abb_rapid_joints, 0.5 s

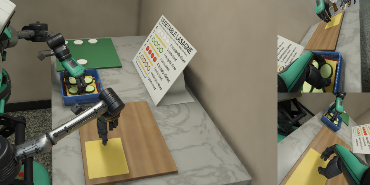R joints 97 79 -72 101 115 -88 -61, 463 -338 67, -2 -17 -99, 8 98 -17, 27, tips 15 25 125, 24 68 125, 6 68 125, -10 41 66, -21 39 60. L joints 82 48 -65 135 66 -74 33, 407 20 43, 0 -1 -100, -64 77 -1, 48, tips 15 -14 124, 24 -77 125, 6 -76 125, -10 -41 60, -22 -40 54. Torso joints 159. Base. Camera 317 -1045 771, 28 77 -57, 95 -30 6
T_ROB_R: MoveAbsJ [96.7,78.9,-72.3,101.1,114.8,-88.0,-61.2], vmax, fine, tool0;
T_ROB_R: g_MoveTo 27.5;
T_ROB_R: Set_thumb [15.1,25.5,124.6];
T_ROB_R: Set_index [23.6,67.9,125.4];
T_ROB_R: Set_middle [6.3,68.0,125.4];
T_ROB_R: Set_ring [-9.9,40.7,65.7];
T_ROB_R: Set_little [-21.3,39.4,59.7];
T_ROB_L: MoveAbsJ [82.3,48.3,-65.3,134.7,65.8,-73.9,32.9], vmax, fine, tool0;
T_ROB_L: g_MoveTo 47.9;
T_ROB_L: Set_thumb [15.3,-13.5,124.3];
T_ROB_L: Set_index [24.2,-76.7,124.7];
T_ROB_L: Set_middle [6.1,-76.2,124.9];
T_ROB_L: Set_ring [-9.6,-41.0,59.9];
T_ROB_L: Set_little [-21.5,-40.4,54.5];
Set_torso [158.8];
Set_base [0.0,0.0,0.0];

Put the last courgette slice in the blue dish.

T_ROB_R: g_MoveTo 27.0;
T_ROB_R: Set_thumb [15.3,25.6,124.7];
T_ROB_R: Set_index [24.1,67.7,125.4];
T_ROB_R: Set_middle [6.0,67.7,125.4];
T_ROB_R: Set_ring [-9.9,40.7,65.5];
T_ROB_R: Set_little [-21.1,39.4,59.3];
T_ROB_L: MoveAbsJ [82.3,48.3,-65.3,134.7,65.7,-73.9,32.9], vmax, fine, tool0;
T_ROB_L: g_MoveTo 60.0;
T_ROB_L: Set_thumb [15.3,-9.5,124.3];
T_ROB_L: Set_index [23.9,-84.2,125.3];
T_ROB_L: Set_middle [6.0,-85.2,125.0];
T_ROB_L: Set_ring [-9.6,-41.0,63.5];
T_ROB_L: Set_little [-21.5,-39.2,59.0];
Set_base [0.1,0.0,0.0];
